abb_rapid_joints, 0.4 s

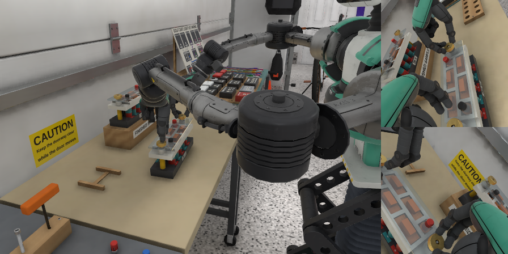R joints 104 48 -100 109 67 -54 45, 540 -90 975, 3 1 -100, 91 42 3, 12, tips 17 34 124, 25 67 126, 5 55 122, -10 43 56, -22 42 51. L joints 88 46 -79 92 102 -60 -30, 541 95 980, 1 -3 -100, -34 94 -3, 30, tips 15 -24 124, 24 -69 125, 6 -68 125, -10 -42 58, -22 -41 53. Torso joints 257. Base. Camera 278 766 1298, 24 -89 -38, -96 -26 0
T_ROB_R: MoveAbsJ [104.0,47.9,-100.3,108.9,66.7,-54.0,45.3], vmax, fine, tool0;
T_ROB_R: g_MoveTo 12.1;
T_ROB_R: Set_thumb [16.6,33.9,123.7];
T_ROB_R: Set_index [25.0,67.0,126.0];
T_ROB_R: Set_middle [5.3,55.0,122.3];
T_ROB_R: Set_ring [-10.2,43.1,56.0];
T_ROB_R: Set_little [-21.9,41.6,50.6];
T_ROB_L: MoveAbsJ [87.8,46.4,-79.2,91.9,102.2,-60.1,-29.6], vmax, fine, tool0;
T_ROB_L: g_MoveTo 29.6;
T_ROB_L: Set_thumb [15.5,-23.9,123.9];
T_ROB_L: Set_index [24.2,-69.0,124.8];
T_ROB_L: Set_middle [6.3,-68.1,124.5];
T_ROB_L: Set_ring [-10.0,-42.0,58.2];
T_ROB_L: Set_little [-22.1,-41.0,52.8];
Set_torso [256.9];
Set_base [0.0,0.0,0.0];

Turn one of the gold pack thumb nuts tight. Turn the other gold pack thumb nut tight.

T_ROB_R: MoveAbsJ [104.1,47.8,-100.1,108.8,66.8,-54.2,45.5], vmax, fine, tool0;
T_ROB_R: g_MoveTo 0.0;
T_ROB_R: Set_thumb [22.8,53.8,115.7];
T_ROB_R: Set_index [21.0,50.0,120.0];
T_ROB_R: Set_middle [6.3,54.9,122.1];
T_ROB_R: Set_ring [-10.4,43.0,55.8];
T_ROB_R: Set_little [-21.2,40.8,51.1];
T_ROB_L: MoveAbsJ [93.9,49.9,-86.7,106.7,71.5,-57.0,28.6], vmax, fine, tool0;
T_ROB_L: g_MoveTo 30.4;
T_ROB_L: Set_thumb [15.5,-23.9,124.9];
T_ROB_L: Set_index [24.2,-69.3,125.6];
T_ROB_L: Set_middle [6.2,-69.3,125.5];
T_ROB_L: Set_ring [-10.0,-41.5,63.4];
T_ROB_L: Set_little [-20.7,-38.8,58.9];
Set_base [0.0,-0.1,0.0];
